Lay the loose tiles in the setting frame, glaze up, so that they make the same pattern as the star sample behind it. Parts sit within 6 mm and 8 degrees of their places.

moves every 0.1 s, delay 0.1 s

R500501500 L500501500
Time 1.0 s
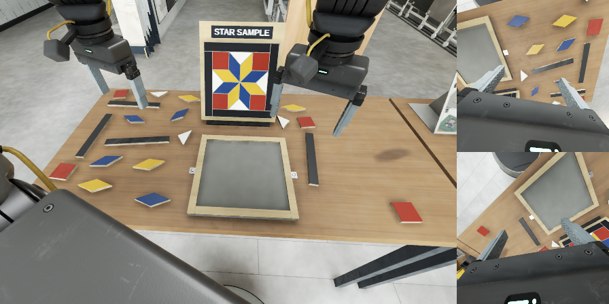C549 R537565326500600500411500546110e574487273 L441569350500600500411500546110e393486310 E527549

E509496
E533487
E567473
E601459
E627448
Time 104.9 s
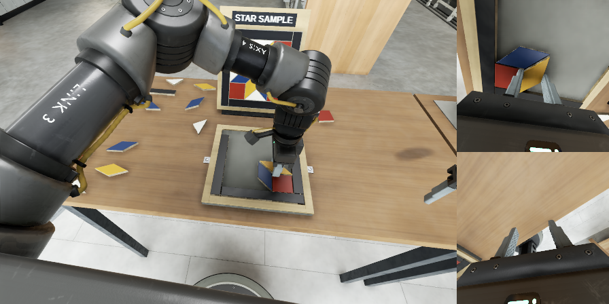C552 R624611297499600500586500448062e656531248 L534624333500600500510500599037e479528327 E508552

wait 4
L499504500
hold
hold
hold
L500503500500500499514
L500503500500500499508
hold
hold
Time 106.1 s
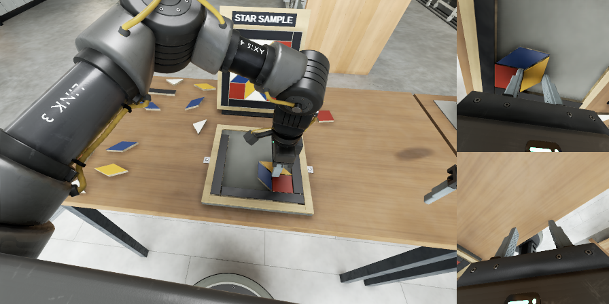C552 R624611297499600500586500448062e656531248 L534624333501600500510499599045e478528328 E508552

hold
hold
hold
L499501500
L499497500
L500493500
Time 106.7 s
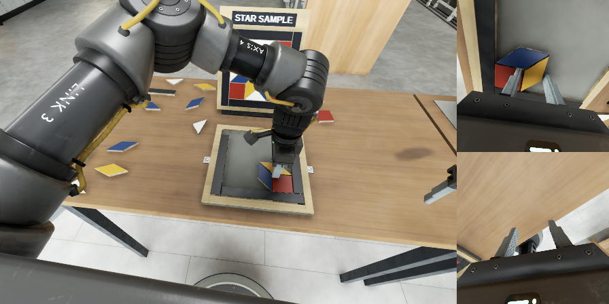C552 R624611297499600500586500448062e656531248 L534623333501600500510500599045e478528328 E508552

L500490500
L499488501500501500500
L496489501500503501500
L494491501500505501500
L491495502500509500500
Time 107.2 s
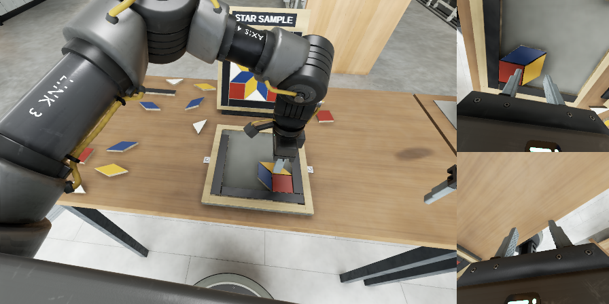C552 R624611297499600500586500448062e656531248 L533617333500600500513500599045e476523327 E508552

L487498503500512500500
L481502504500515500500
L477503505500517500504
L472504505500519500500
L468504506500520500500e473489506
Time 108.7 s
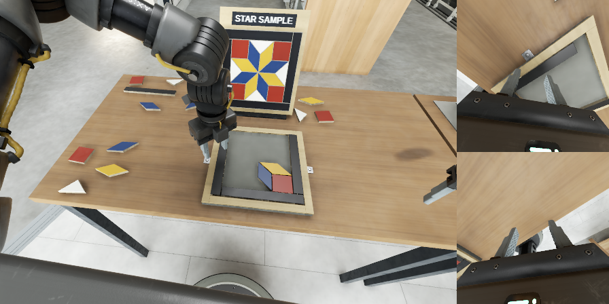C552 R624612297499600500586501448062e656531248 L487615342501600501587499550049e433512332 E508552

L458504508500520500500e461503498
L458504508500521501500e460507497
L458505508500521500500e456513497
L458505509500520500500
L458504509500520500500e460509493
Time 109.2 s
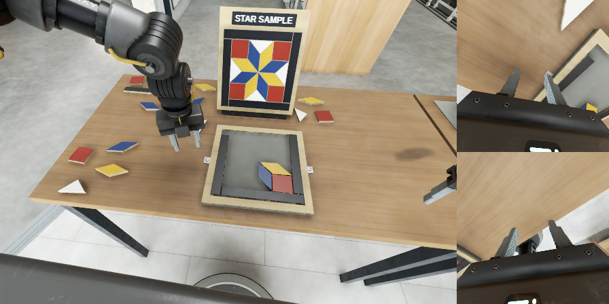C552 R624611297499600500586501448062e656531248 L467615346501600500598499518049e413515330 E508552

L458504508500520501500e461511492
L459504508500520501500
L459504508500520500500e464511488
L458503509500521500500e464512487
L458504509500521500500
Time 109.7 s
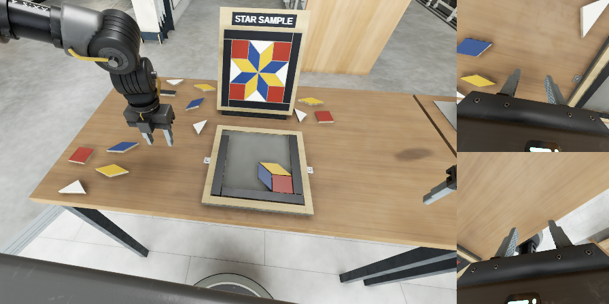C552 R624612297499600500586500448062e656531248 L447615350501600500599499484049e395521325 E508552

L458504509501520500500
L459505508501520501500
L462504507500520501500
L465504507500521501500
L469505506500520500500
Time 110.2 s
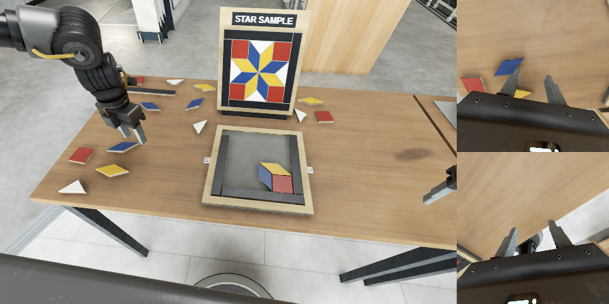C552 R624612297499600500586500448062e656531248 L427616354500600500587500451049e383523318 E508552

L473507505500519500500e484509490
L479509504500516500500
L484512503500514500500
L489514502500511500500
L493516501500508500500
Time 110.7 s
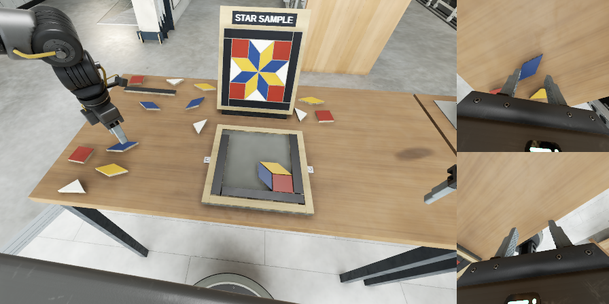C552 R624611297499600500586500448062e656531248 L416618357501600500569499428049e377526315 E508552

L496516500
L498514500501502500500
L499511500
L500508500
hold
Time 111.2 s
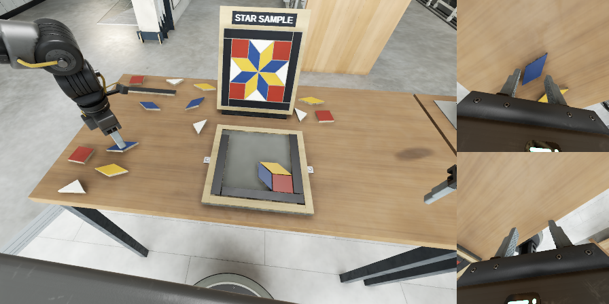C552 R624611297499600500586500448062e656531248 L415622357501600500566500425049e377528315 E508552

hold
hold
L500505500
L500506500500499501500
L501510500
L501514500e501509504
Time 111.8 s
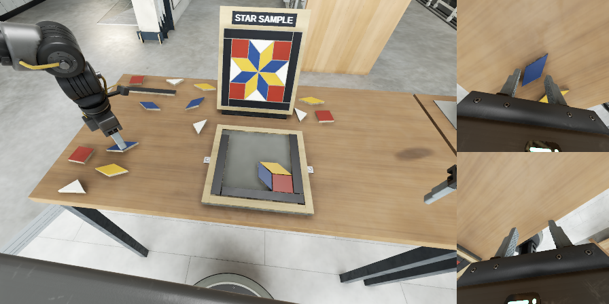C552 R624611297499600500586500448062e656531248 L415623357500600500566500425049e377529316 E508552

L501517500
L500517500e499514503
L500513500
L500509500
hold
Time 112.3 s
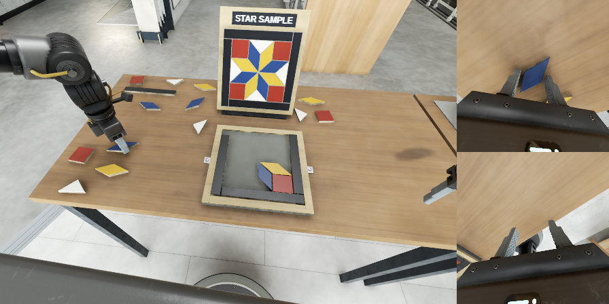C552 R624611297499600500586500448062e656531248 L415629357500600500566500425049e377534317 E508552

hold
hold
L500504500499500500496
hold
hold
L500504500500500500506
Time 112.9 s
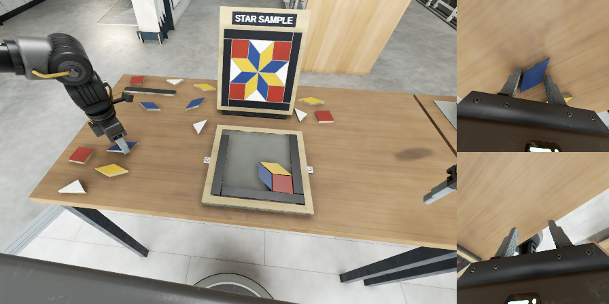C552 R624611297499600500586500448062e656531248 L415629357500600499566500425045e377534317 E508552

L500504500501500500506
L500504500501500500506
L500504500500500500506
L500504500500500500506
L500504500500500500506
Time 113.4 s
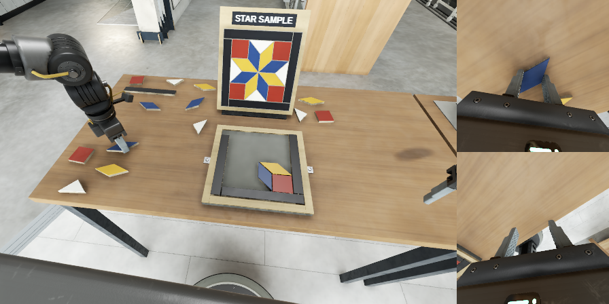C552 R624611297499600500586500448062e656531248 L415629357500600500566500425037e377534317 E508552

hold
hold
L500504499500500500506
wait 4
L500502500
L500500500
L500495500
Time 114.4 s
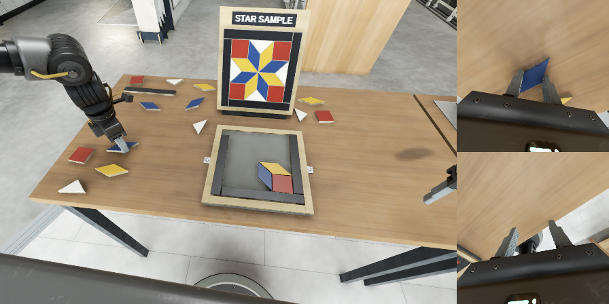C552 R624611297499600500586500448062e656531248 L415628357500600500566500425037e377534317 E508552

L500491500
L500487500
L501485500
L505485499
L509488498
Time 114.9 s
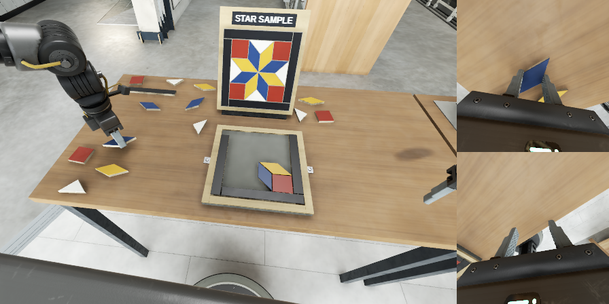C552 R624611297499600500586500448062e656531248 L416621357500600500567500425037e377530316 E508552

L515493497
L521498495
L528502494499501500500
L534503493
L539504492
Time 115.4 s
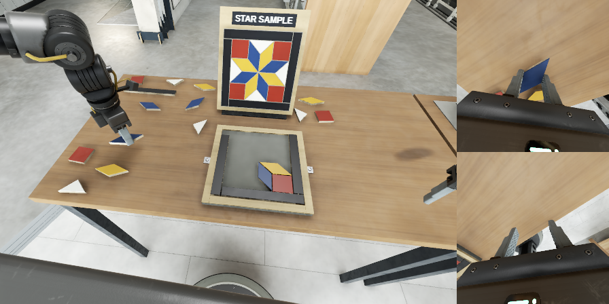C552 R624611297499600500586500448062e656531248 L427618354500600500566500425037e382528319 E508552

L542504492500501500500
L544504491e529495517
L544504490
L544504490
L544504490500501499500
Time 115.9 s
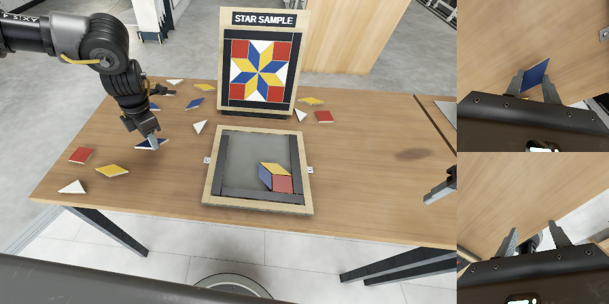C552 R624611297499600500586500448062e656531248 L447618350499600500565500424037e396526328 E508552

L543504491
L542504491
L544503490e539496512
L544503490500501500500
L544503490
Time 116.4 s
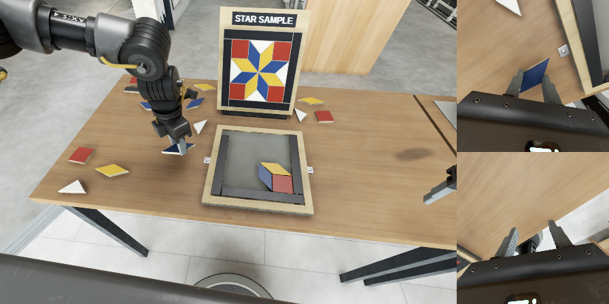C552 R624611297500600500586500448062e656531248 L469618345500600500564500423037e414525334 E508552

L543504491
L544504491
L544504491500501500500
L544504491
L543504491
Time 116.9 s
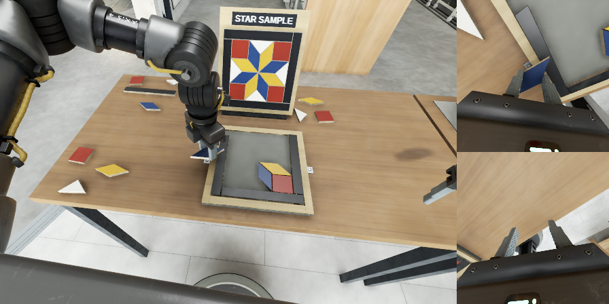C552 R624612297499600500586500448062e656531248 L490618341499600500563500423037e434526337 E508552

L540504491
L537505492500501499500e535499497
L532506493
L526508495
L518510496
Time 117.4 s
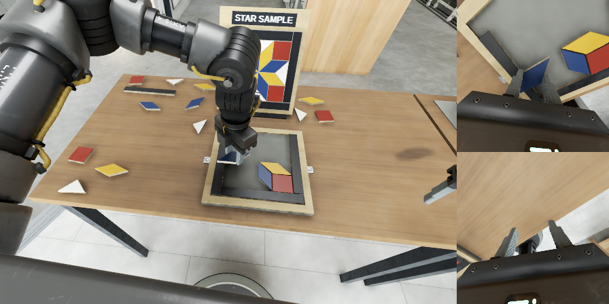C552 R623611297499600500586500448062e656531248 L507618337500600500563500422037e450526336 E508552

L512511498
L506510499
L503509499
L501508499501501500500
hold
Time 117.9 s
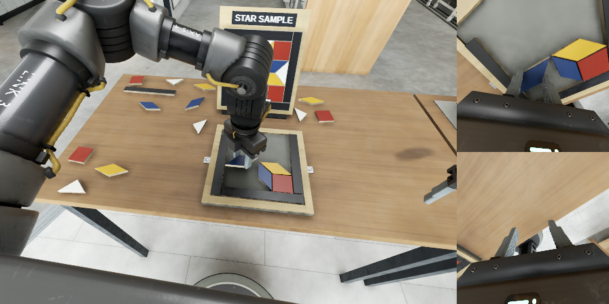C552 R624611297499600500586500448062e656531248 L511621337500600500562500422037e454529336 E508552

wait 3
L500504500
L500505500
L500507499
L499509498
L499510498
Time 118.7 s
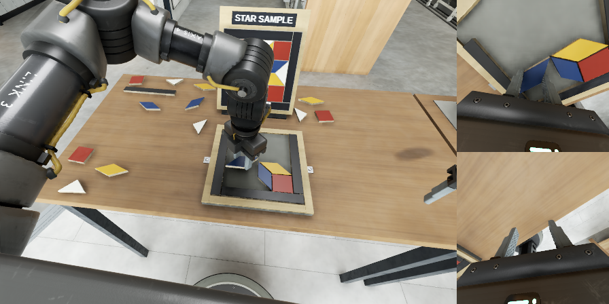C552 R624611297499600500586500448062e656531248 L511623336500600500562500422037e454530336 E508552

L499511499
L500510500
L500510500
hold
L499506500
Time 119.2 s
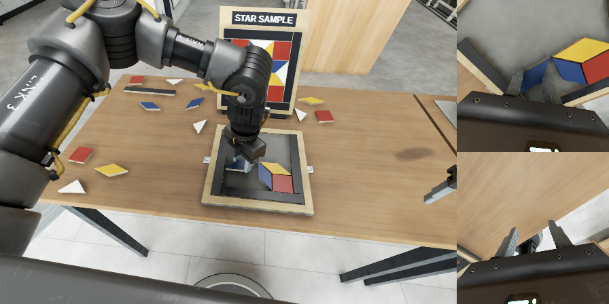C552 R624611297499600500586500448062e656531248 L511626336500600500562500422037e455532337 E508552

hold
hold
L500504500
hold
hold
L500504500500500500514
L500504500500500500508
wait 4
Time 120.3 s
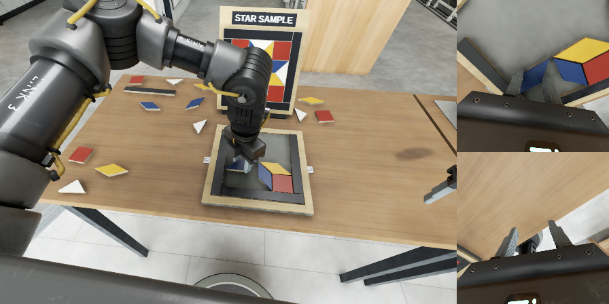C552 R624611297499600500586500448062e656531248 L511626336500600500562500422044e455532337 E508552

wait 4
L500503500
L500501500
L500496500
L500491499
L499488499
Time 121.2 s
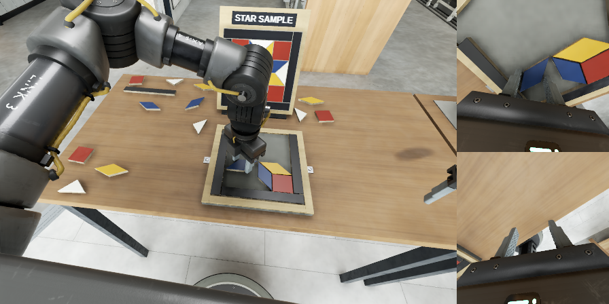C552 R624611297499600500586500448062e656531248 L511623336500600500562500422045e455530336 E508552

L497487499
L492487500500501500500
L487488500500502500504
L479493500500503500500
L471498499499504500500
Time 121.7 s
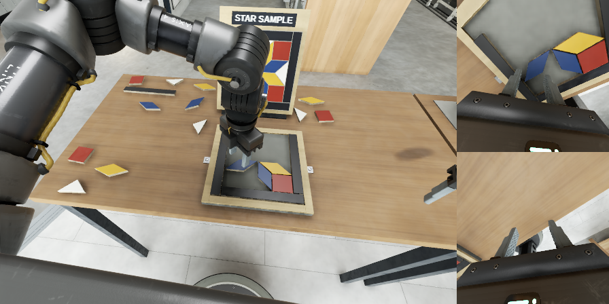C552 R623611297499600500586500448062e656531248 L506616336500600501560500420049e449525336 E508552

L463502499499504500500
L457504498500505500500
L452505499500505500500
L449504499500505500500e453496497
L448504499500504500500
